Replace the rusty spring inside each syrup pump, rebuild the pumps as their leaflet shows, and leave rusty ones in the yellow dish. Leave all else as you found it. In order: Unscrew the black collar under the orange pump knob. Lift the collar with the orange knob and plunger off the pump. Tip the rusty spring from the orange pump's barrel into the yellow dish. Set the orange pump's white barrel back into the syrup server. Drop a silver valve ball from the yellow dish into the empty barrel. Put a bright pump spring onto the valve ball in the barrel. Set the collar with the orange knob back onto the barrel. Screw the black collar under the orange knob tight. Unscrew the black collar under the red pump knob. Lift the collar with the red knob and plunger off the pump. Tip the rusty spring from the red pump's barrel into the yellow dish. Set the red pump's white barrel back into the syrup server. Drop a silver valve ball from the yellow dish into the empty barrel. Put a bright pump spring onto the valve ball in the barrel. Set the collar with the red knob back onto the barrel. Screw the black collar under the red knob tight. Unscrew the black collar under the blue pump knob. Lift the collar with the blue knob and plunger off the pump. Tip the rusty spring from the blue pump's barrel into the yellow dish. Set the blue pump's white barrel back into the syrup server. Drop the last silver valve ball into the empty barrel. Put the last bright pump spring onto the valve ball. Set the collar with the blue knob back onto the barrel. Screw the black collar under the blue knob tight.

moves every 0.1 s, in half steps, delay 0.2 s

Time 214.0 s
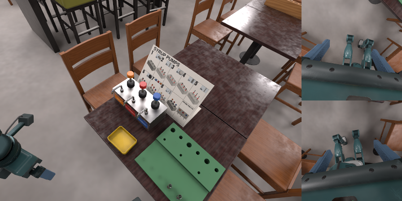C554 R486618238500600501591500458110e540597197 L424630281501600500591499458110e358609282

hold
R500494500 L500494500
R500480500e500482500 L500480500e500482500
R500464500e500464500 L500464500e500464500
R498452499e500454500 L500452500e500454500
R500450500e497454501 L500450500e503454499
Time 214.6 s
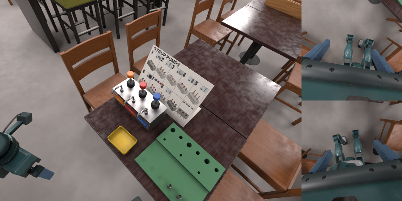C554 R486612238500600501591500458110e539593197 L424624281501600500591499458110e358605282

R500452500e498456499 L500454500e501456498
R500462500e501462498 L500462500e500462500
R500478500e505470498 L500478500e496470503
hold
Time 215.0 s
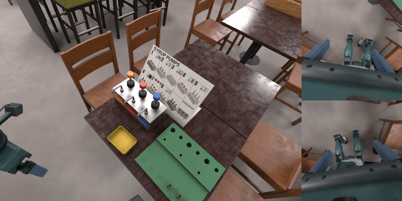C554 R486603238500600501591500458110e539584197 L424615281500600500591499458110e358596282

hold
hold
hold
hold
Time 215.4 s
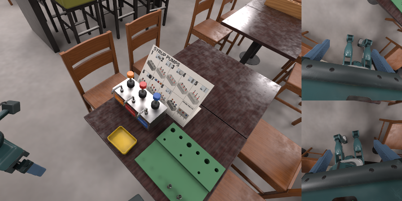C554 R486603238500600501590500457110e540582197 L424615281500600500591499458110e358594282

L500498500 B501501499
B504504498
B509507496
B514512493
B519516490
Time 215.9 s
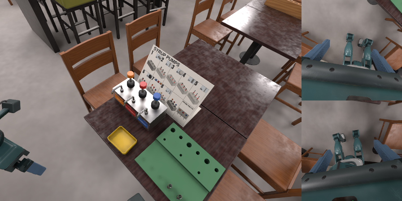C554 R486603240500600501590500457110e539582199 L424615283500600500590500457110e358594285

B523519488
B527522486
B531526484
B535529482
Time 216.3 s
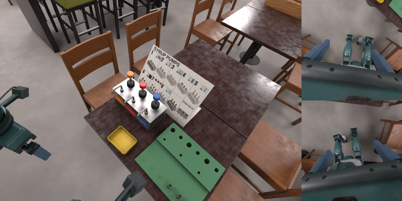C554 R485603250500600501589500454110e537582206 L425615294500600500589500454110e359594299

B538531481
B541533479
B543535478
B544536477
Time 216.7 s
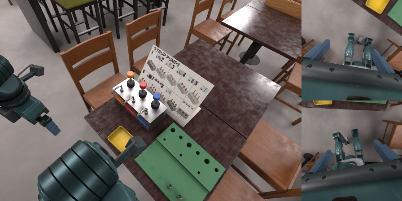C554 R484603268500600501586500448110e533582220 L427615317500600500586500449110e361594322

B545537476
B546538476
B547538476
B547538476
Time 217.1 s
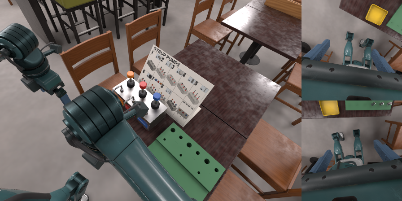C554 R484603286501600501582500443110e530582236 L430615338500600500582500443110e365594351

B546537477
B544536477
B542535478
B540533479
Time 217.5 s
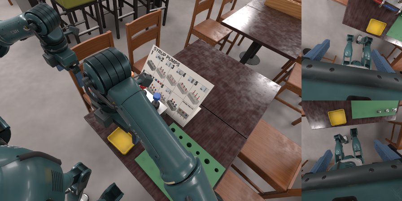C554 R486603309501600500577500437110e528582254 L437615365500600499578499437110e372594379

B537531481
B534528483
B530525485
B527522486
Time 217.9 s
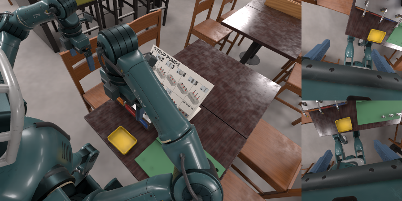C554 R488603323501600500574500433110e527582268 L442615381500600499575499433110e378594402

B522518488
B518515490
B513511493
B508507496
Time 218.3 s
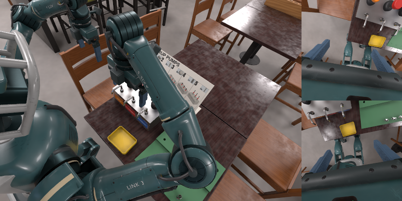C554 R491603333501600500572500430110e527582276 L446615393500600499572499431110e383594416

B504503498
hold
hold
hold
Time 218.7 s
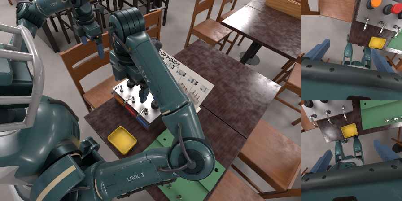C554 R491603335501600500571500430110e528582278 L447615396500600499571499430110e385594419

hold
R503508504504500497460 L508508502500504500460
R508518511505502494460e499496488 L518518505500508500460e505498498
R517536520510504489460e497490476 L533534510500514500460e508492497
R526550529515506483460e499490470 L549548514500522500500e514488494
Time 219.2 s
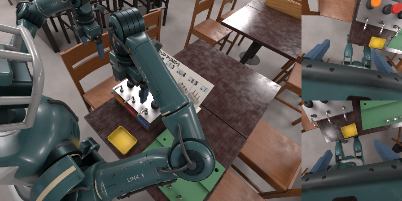C554 R492605336503600502571500429098e528582277 L449617396500600499569500428097e385594419

R536568539522506480460e506506479 L563568518500528500500e525492495
R542582546524508474464e513520488 L571580524500532500500e538510499
R544590549526508471500e515528496 L574586526501536498500e551530501
R544588549527508469500 L579584526501536498500e558538500
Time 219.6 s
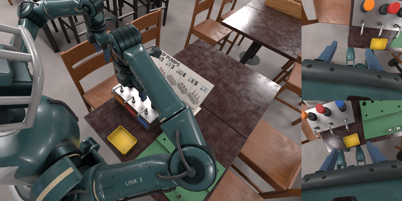C554 R498616342515598514568500426066e529583273 L459628399500600499557500418066e391594418

R545586548526508471500 L575580525501534498500
R547586549526508471500e518544522 L571576523500532500500
R545584548524508470500 L560566519501528498500
R541574543522508473500 L548552515501522498500
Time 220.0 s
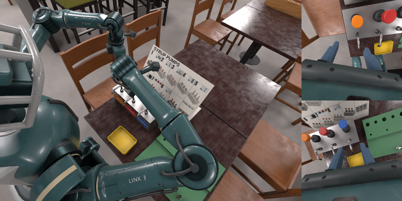C554 R509637354540586531562499422044e532590276 L477647405499600499532499405066e404602418

R532560534518506478500 L531536509501514498500
R523548525514506482500 L518522505500508500500
R514534516509504487500 L508510502500504500500
R509522509506502492500
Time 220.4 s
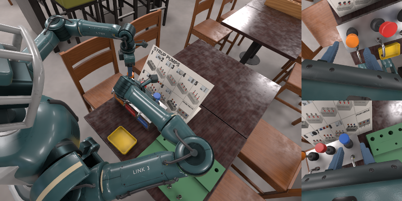C554 R515649361554575539559500419044e533597282 L484655408500600500521500402066e410606416

R504510504
hold
hold
hold
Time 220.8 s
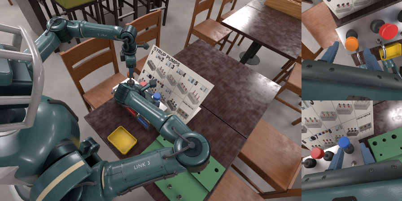C554 R517653363558570541558500418044e533599284 L484656408500600500519500402066e410606416

L500510500
L500524500
L500546500
L501562498
L498568499
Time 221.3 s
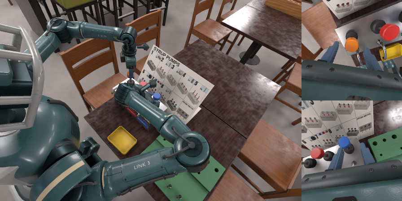C554 R517653363558571541558500418044e533599284 L484661408500600500519500402066e410609416

L500564500
L500554500
L500540500
L502528501
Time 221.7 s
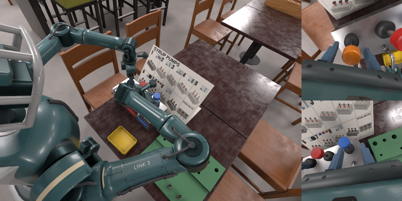C554 R517653363558571541558500418044e533599284 L484674408499600499520500402066e411615417

L502520501501500498468
L500510500
L500504500
L500502500
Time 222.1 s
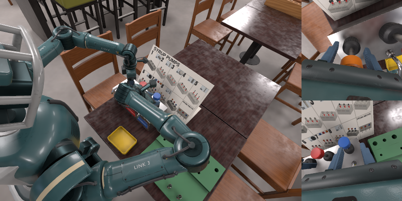C554 R517653363558571541558500418044e533599284 L485679408500600500519500402057e410618417

hold
hold
hold
hold
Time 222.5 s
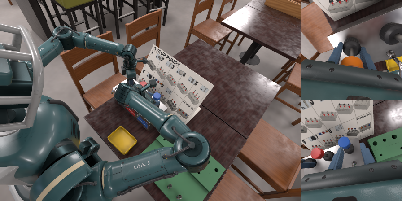C554 R517653363558571541558500418044e533599284 L485679408500600500520500402045e410618417

hold
L501500498498460499500
L500500500498418499500e503490499
L500500500498396499500
L500502500498390499500
L501500498498388499500
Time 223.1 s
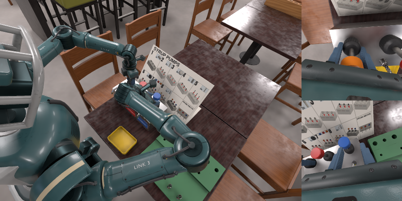C554 R517653363558571541558500418044e533599284 L484679408500600500571500429045e411616417

L501500498498388499500
L501500498498388499500
L500502500498388499500
L500502500499390497500
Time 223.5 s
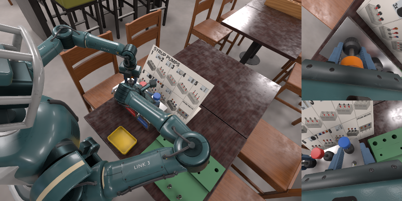C554 R517653363558571541558500418044e533599284 L484679407500600500600500494045e411616417

L500502500501390498500
L500502500501388498500e503490499
L502502501501388498500
L502500501501388498500
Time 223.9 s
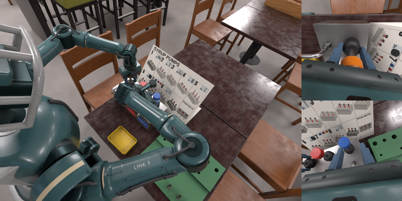C554 R517653363558571541558500418044e533599284 L484679407500600500573500568045e411615417

L501500498501388498500
L501500498501388498500
L501500498500388500500
L501500498502388501500
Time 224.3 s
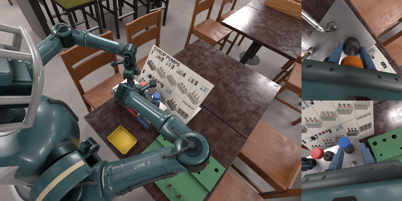C554 R517653363558571541558500418044e533599284 L485679407500600500499500600045e411614417

L501502498502388501500e504490497
L500502500502388501500
L500500500502390501500
L500500500500388500500
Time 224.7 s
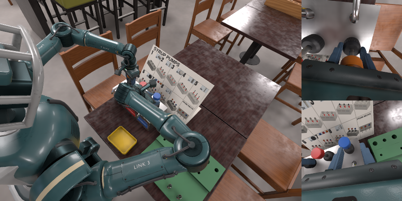C554 R517653363558570541558500418044e533599284 L485679407500600500420500559045e411612417

L500500500500388500500
L501502498500388500500e506490496
L501502498499388502500
L501502498499388502500
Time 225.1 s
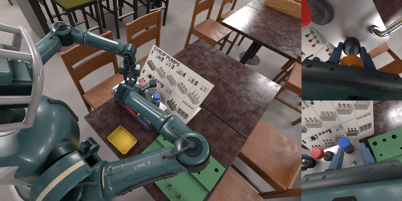C554 R517653363558571541558500418044e533599284 L485679408500600500402500481045e411611417

L500502500500392500500
L500502500500414500500
L500502500499440502515
L500502500499468502510
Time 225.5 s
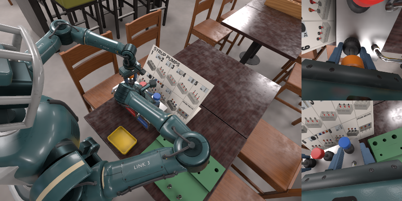C554 R517653363558571541558500418044e533599284 L485678408500600500433500426045e411609416

L500502500500488500500
L500500500
hold
hold
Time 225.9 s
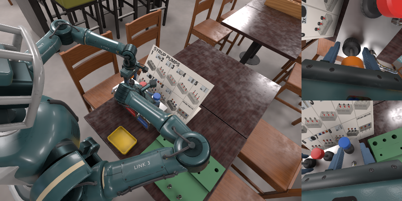C554 R517653363558571541558500418044e533599284 L485679408500600500444500417060e412609416

hold
hold
L500500500500506500500
L500500500500542500500
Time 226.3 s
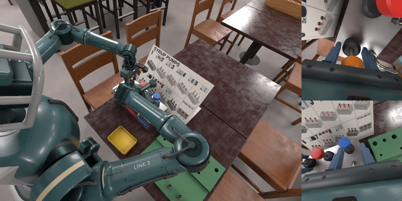C554 R517653363558571541558500418044e533599284 L485679408500600500444500417055e411609416

L500500500500580500500e500500500
L497500501500602500500
L498500499500608500500
L500500500500612500500
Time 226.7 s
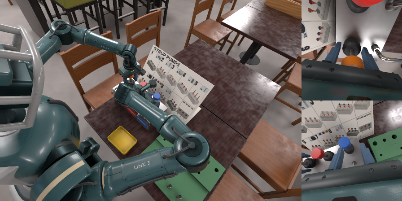C554 R517653363558571541558500418044e533599284 L485679408500600500412500453055e411610416

L500502500500612500500
L500500500500612500500
L500500500500612500500
L502500501500610500500
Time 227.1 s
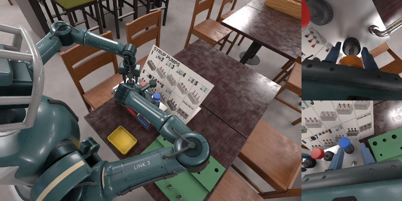C554 R517653363558571541558500418044e533599284 L485679407500600500406500533055e411612417

L502502501500612500500
L500500500500612500500e503500499
L500500500500612500500
L503500499500612500500
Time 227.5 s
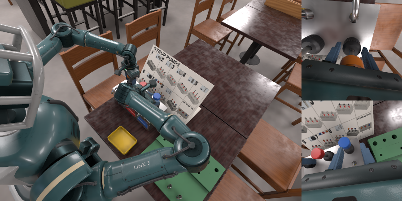C554 R517653363558571541558500418044e533599284 L485679407500600500469500595055e411613417

L500502500500612500500
L500500500500612500500
L500500500500612500500
L500502500500612500500
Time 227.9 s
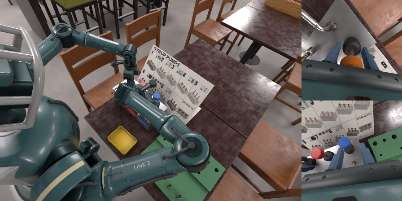C554 R517653363558571541558500418044e533599284 L485679407500600500540500592055e411615417

L500502500500612500500
L500500500500610500500
L500500500500612500500e497500501
L500502500500612500500
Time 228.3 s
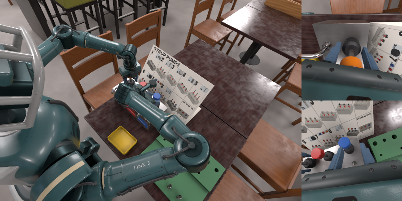C554 R517653363558571541558500418044e533599284 L484679407500600500594500533055e411616417

L500502500500612500500
L500502500500612500500
L500500500500612500500
L500500500500612500500
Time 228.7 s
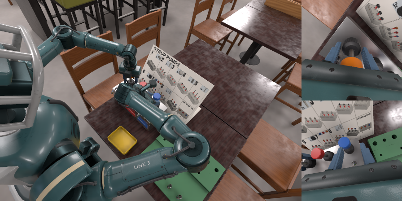C554 R517653363558571541558500418044e533599284 L484679408501600500589499454055e411617417

L500500500500608500500
L500500500500584500500
L500500500500556500479
L500500500500530500500
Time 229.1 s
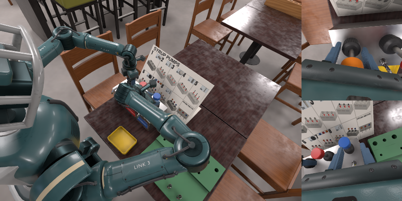C554 R517653363558571541558500418044e533599284 L485679408501600499529499404054e410618417

L500500500500514500500
Le503494499
hold
hold
